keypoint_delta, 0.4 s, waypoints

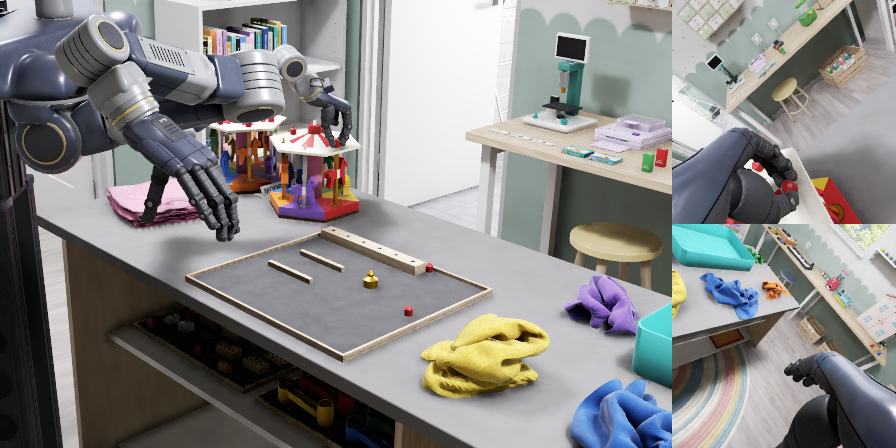R -175 430 1147, 2 100 0, 93 -2 -37, 96, tips 15 -12 123, 21 106 124, 4 106 125, -13 107 122, -28 104 102. L 14 627 2227, 6 100 6, -77 9 -63, 9, tips 15 -35 124, 24 -58 126, 7 -59 125, -10 -42 58, -22 -42 53. Base. Camera 816, 1 35 94, 100 -2 0

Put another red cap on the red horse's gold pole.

R500500501500500499500500499t500500500 L500501500497500497503499504t500503500i500497500m500498500r500500500l500500500 B500500500
